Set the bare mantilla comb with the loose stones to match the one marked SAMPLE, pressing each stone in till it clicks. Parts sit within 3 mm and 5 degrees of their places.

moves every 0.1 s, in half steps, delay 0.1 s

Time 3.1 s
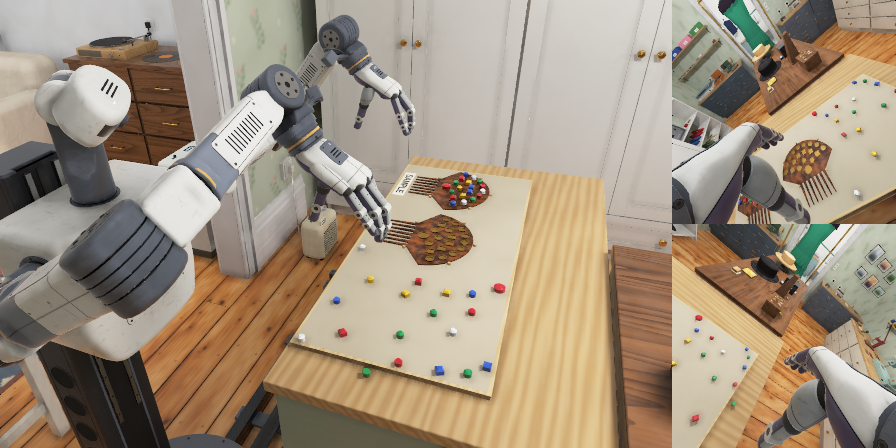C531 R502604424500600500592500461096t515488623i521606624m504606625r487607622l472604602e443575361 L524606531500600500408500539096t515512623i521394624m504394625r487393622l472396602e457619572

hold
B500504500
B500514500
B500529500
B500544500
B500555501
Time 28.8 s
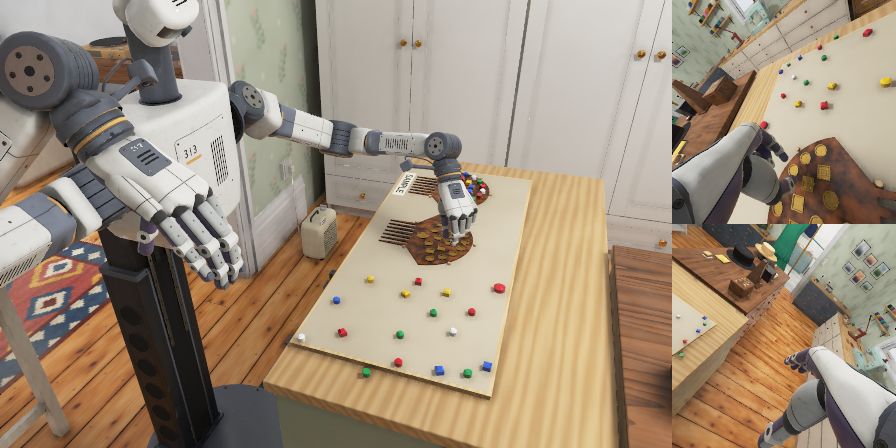C531 R457578366500600500592500461096t515488623i521606624m504606625r487607622l472604602e377586356 L562674511500600500473500596011t515471624i515434625m506456571r490460564l478461558e499638587

L463498383500484500500m500500502
L463500385500484500500m500500502
L461500383500482500500
L461500385500482500500
L461500385498482498500
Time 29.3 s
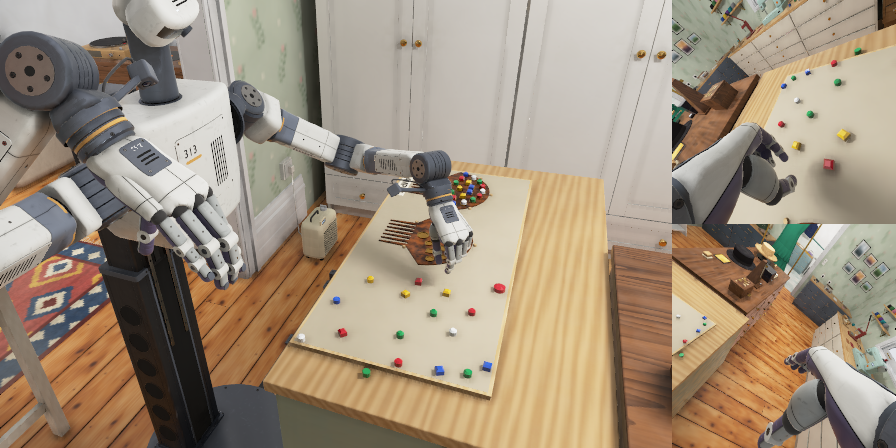C531 R457578366500600500592500461096t515488623i521606624m504606625r487607622l472604602e377586356 L554674484499600501460499592011t515471624i515434625m506456574r490460566l479461560e504645571

L466502395498484498500
L470504409500484500500
L477508433500486500500
L484512453500486500500
L491516476
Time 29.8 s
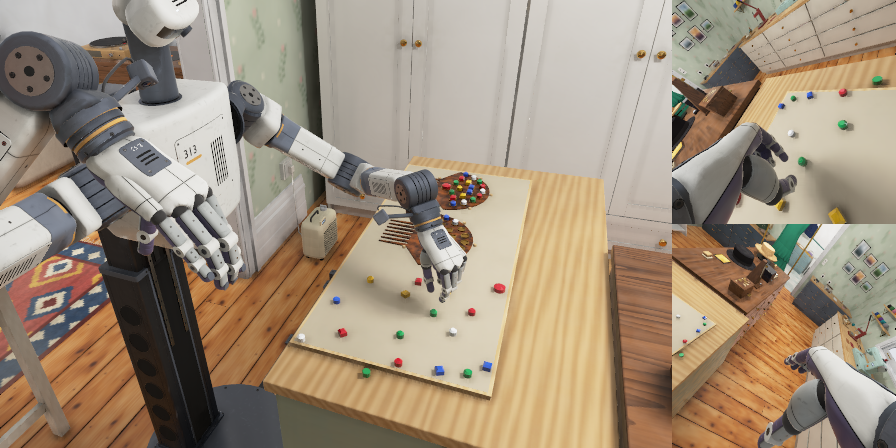C531 R457578366500600500592500461096t515488623i521606624m504606625r487607622l472604602e377586356 L546675461500600500448500585011t515471624i515434625m506456574r490460566l479461560e505650556

L498514490
L500510500
hold
hold
hold
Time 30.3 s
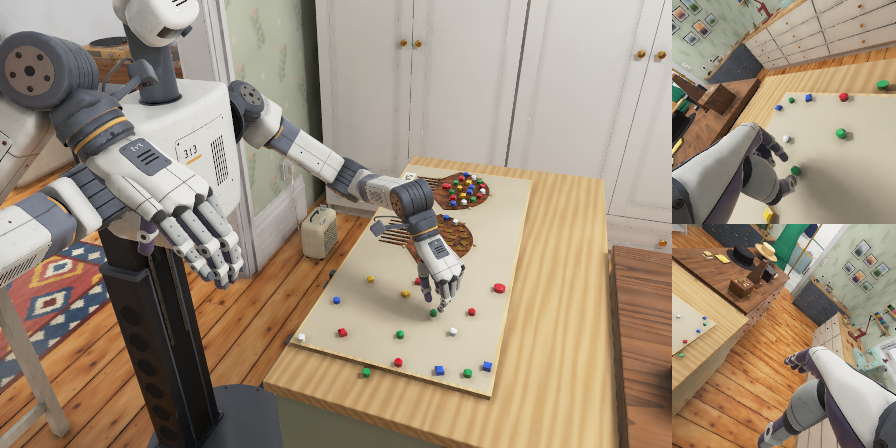C531 R457578366500600500592500461096t515488623i521606624m504606625r487607622l472604602e377586356 L546677460500600500446500584011t515471624i515434625m506456574r490460566l479461560e505651555

L500512500
L500524500
L500530500
L500522500t500497500i500504500
L500514500
L500508500t500497500i500505500
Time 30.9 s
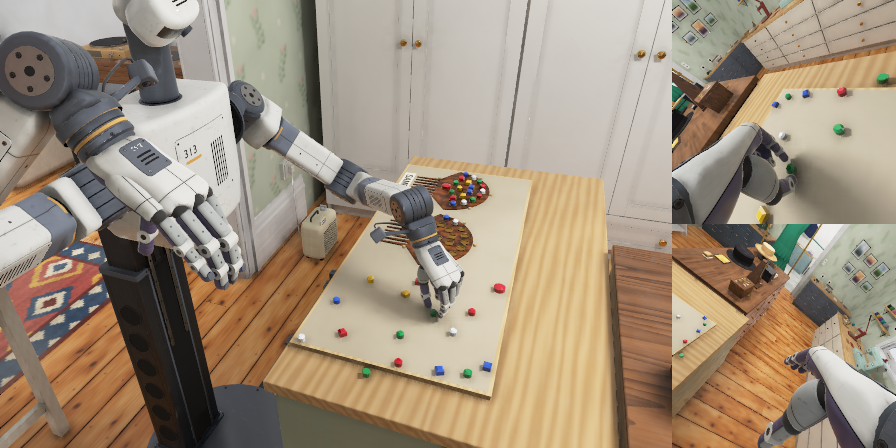C531 R457578366500600500592500461096t515488623i521606624m504606625r487607622l472604602e377586356 L546682460500600500446500584007t515469624i515437625m506456574r490460566l479461560e503653555

Lt500497500i500505500
Li500505500
Lt500501500i500501499
Lt501496499i501506498m500500499r500500499l500500499
Lt501490497i502510496m500500497r500500497l500500498
